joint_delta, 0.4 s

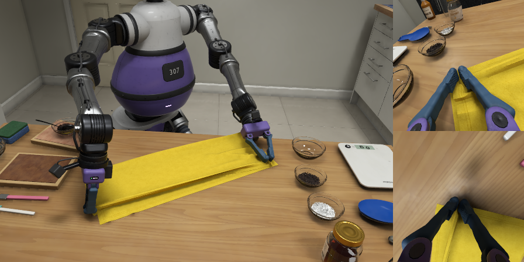R joints 84 41 -87 24 76 -77 -85, 631 -620 771, 8 -26 -96, -94 31 -17, 2. L joints 75 -23 -104 8 -123 14 42, 784 -105 772, 84 -34 -43, -38 -93 0, 2. Torso joints 83. Camera 1231 -802 1356, -64 56 -53, 65 76 2

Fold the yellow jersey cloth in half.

R501496500492499500496503 L501500500500500500498503
